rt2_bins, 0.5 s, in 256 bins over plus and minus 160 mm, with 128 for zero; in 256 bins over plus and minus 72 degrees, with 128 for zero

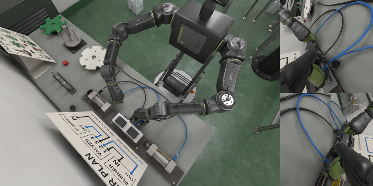R 636 -143 36, 44 -12 -89, -2 99 -14, 4, tips 18 32 107, 18 57 108, 7 45 62, -10 43 55, -22 42 50. L 638 72 60, 45 19 -87, 0 98 21, 3, tips 18 -33 106, 18 -58 108, 7 -45 63, -10 -43 56, -22 -42 51. Base. Camera 748 200 885, -28 -28 -92, -66 75 -3

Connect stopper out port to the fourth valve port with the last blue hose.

0 136 129 128 128 128 129 255 128 128 128 128 128 128 128 128 128 128 128 128 128 128 128 128 128 128 128 128 128 255 128 128 128 128 128 128 128 128 128 128 128 128 128 128 128 128 128 128
